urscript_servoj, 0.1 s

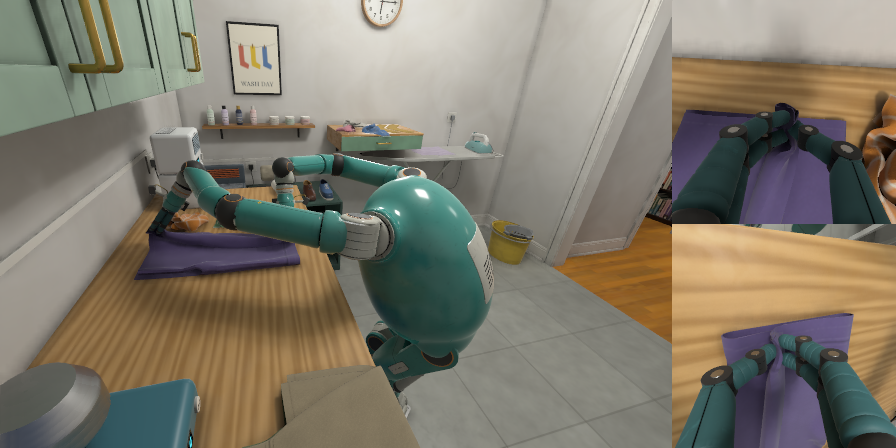R joints 118 33 -66 93 110 -84 -47, 404 108 923, -26 27 -93, -64 67 38, 1, tips 0 -16 145, 12 2 146, -12 2 146. L joints 115 50 -70 50 -126 87 -20, 767 344 954, 40 47 -79, 71 -70 -5, 0, tips 0 12 145, 12 -2 145, -12 -2 145. Torso joints 371. Base. Camera -177 846 1433, 42 -79 -44, -87 -48 3
servoj([2.0519, 0.5769, -1.1577, 1.6186, 1.9135, -1.4580, -0.8275]) # right
rq_move(252) # right
set_thumb([0.000, -0.016, 0.145]) # right
set_index([0.012, 0.002, 0.146]) # right
set_middle([-0.012, 0.002, 0.146]) # right
servoj([2.0059, 0.8653, -1.2243, 0.8719, -2.2008, 1.5133, -0.3573]) # left
rq_move(255) # left
set_thumb([0.000, 0.012, 0.145]) # left
set_index([0.012, -0.002, 0.145]) # left
set_middle([-0.012, -0.002, 0.145]) # left
set_torso([0.371])
set_base([0.000, 0.000, 0.0000])

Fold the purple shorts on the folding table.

servoj([2.0323, 0.5854, -1.1488, 1.6163, 1.9233, -1.4521, -0.8440]) # right
rq_move(255) # right
set_thumb([0.000, 0.009, 0.132]) # right
set_index([0.012, -0.016, 0.136]) # right
set_middle([-0.012, -0.017, 0.136]) # right
servoj([1.9911, 0.8378, -1.2368, 0.8566, -2.2268, 1.4805, -0.3268]) # left
set_thumb([0.000, -0.012, 0.132]) # left
set_index([0.012, 0.015, 0.136]) # left
set_middle([-0.012, 0.014, 0.136]) # left
